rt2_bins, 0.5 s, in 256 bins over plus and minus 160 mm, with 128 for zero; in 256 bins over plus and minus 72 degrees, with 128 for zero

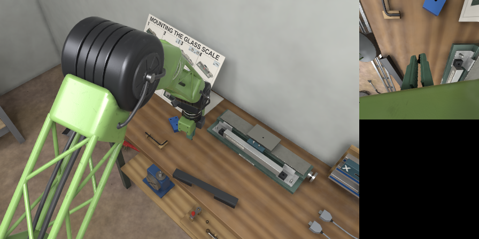R 925 43 956, 0 0 -100, 100 1 0, 9. Base. Camera 363 -242 1851, 54 32 -78, 51 -86 0

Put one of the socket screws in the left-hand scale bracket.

0 199 80 130 128 128 125 255 128 128 128
